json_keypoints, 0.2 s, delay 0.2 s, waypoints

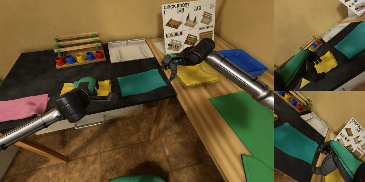R 575 -178 890, 7 1 -100, 97 24 7, 58, tips 15 10 124, 21 83 126, 4 83 125, -12 83 122, -27 85 109. L 480 153 874, 33 4 -94, -94 -11 -33, 37, tips 15 -21 124, 21 -73 126, 4 -73 125, -13 -74 121, -28 -76 110. Base. Head -3 42. Camera 144 -4 1280, 64 -4 -77, -5 -100 1
{"right": {"points": [567.5, -179.4, 1009.8, 537.8, -187.4, 887.4, 613.1, -168.6, 892.6], "thumb": [14.6, 10.2, 124.4], "index": [21.3, 83.0, 125.6], "middle": [3.9, 82.8, 125.4], "ring": [-12.4, 83.2, 121.6], "little": [-27.3, 85.2, 109.1]}, "left": {"points": [439.9, 148.1, 987.4, 452.8, 149.8, 864.7, 506.6, 156.0, 883.9], "thumb": [15.2, -20.6, 124.4], "index": [20.8, -72.9, 125.7], "middle": [3.9, -73.1, 125.4], "ring": [-12.6, -73.5, 121.3], "little": [-27.7, -75.7, 109.6]}, "base": [0.0, 0.0, 0.000], "head": [-0.052, 0.733]}

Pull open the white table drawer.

{"right": {"points": [565.2, -179.6, 1010.7, 535.8, -187.7, 888.3, 611.4, -168.8, 893.8], "thumb": [14.8, 10.5, 124.4], "index": [21.2, 83.2, 125.6], "middle": [4.0, 83.0, 125.5], "ring": [-12.3, 83.0, 121.4], "little": [-27.2, 85.4, 109.0]}, "left": {"points": [437.5, 147.4, 987.8, 451.0, 149.2, 865.2, 504.3, 155.4, 884.4], "thumb": [14.5, -20.8, 124.9], "middle": [3.9, -72.8, 125.8], "ring": [-12.7, -74.3, 121.2], "little": [-27.7, -75.6, 109.6]}, "base": [-81.5, -13.6, 0.071], "head": [-0.060, 0.730]}
